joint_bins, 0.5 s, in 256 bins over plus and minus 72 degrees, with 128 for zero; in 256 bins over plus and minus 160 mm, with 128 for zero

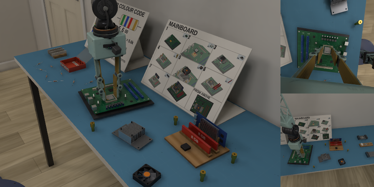R joints 26 49 126 0 6 75, 576 -270 53, 0 0 -100, -98 21 0, 41. Torso joints 232. Camera 75 -1125 632, 52 68 -51, 79 -61 0

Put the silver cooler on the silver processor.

128 121 128 128 134 127 128 128
